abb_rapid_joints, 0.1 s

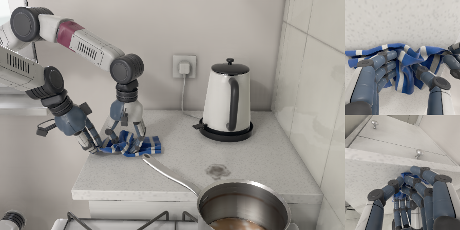R joints 151 13 48 109 105 36 154, 595 3 944, 35 25 -90, -36 93 12, 0, tips 0 -6 146, 23 24 146, 0 12 148, -23 3 146. L joints 142 -13 17 56 -6 -70 22, 687 45 931, -6 0 -100, -100 0 6, 31, tips 0 28 146, 23 -20 147, 0 -21 147, -23 -19 148. Torso joints 120. Camera 843 -807 1416, -2 91 -41, 100 2 0
T_ROB_R: MoveAbsJ [151.4,13.2,48.3,109.5,105.4,35.7,154.2], vmax, fine, tool0;
T_ROB_R: g_MoveTo 0.1;
T_ROB_R: Set_thumb [0.0,-6.0,146.0];
T_ROB_R: Set_index [23.0,24.1,146.2];
T_ROB_R: Set_middle [0.0,11.7,148.3];
T_ROB_R: Set_ring [-23.0,3.0,145.6];
T_ROB_L: MoveAbsJ [141.5,-12.6,16.8,56.4,-6.5,-70.3,22.0], vmax, fine, tool0;
T_ROB_L: g_MoveTo 30.6;
T_ROB_L: Set_thumb [0.0,27.7,145.7];
T_ROB_L: Set_index [23.0,-20.1,147.3];
T_ROB_L: Set_middle [0.0,-20.6,147.4];
T_ROB_L: Set_ring [-23.0,-19.3,147.6];
Set_torso [119.7];

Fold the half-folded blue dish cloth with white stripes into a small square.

T_ROB_R: MoveAbsJ [151.4,13.2,48.4,109.4,105.5,35.8,154.0], vmax, fine, tool0;
T_ROB_R: g_MoveTo 0.0;
T_ROB_R: Set_thumb [0.0,0.8,143.0];
T_ROB_R: Set_index [23.0,23.4,146.2];
T_ROB_R: Set_middle [0.0,3.3,145.4];
T_ROB_R: Set_ring [-23.0,2.6,145.6];
T_ROB_L: MoveAbsJ [138.9,-12.8,16.4,51.7,-6.5,-73.2,21.6], vmax, fine, tool0;
T_ROB_L: g_MoveTo 73.3;
T_ROB_L: Set_thumb [0.0,44.8,145.4];
T_ROB_L: Set_index [23.0,-47.0,145.3];
T_ROB_L: Set_middle [0.0,-48.1,145.4];
T_ROB_L: Set_ring [-23.0,-49.7,145.0];
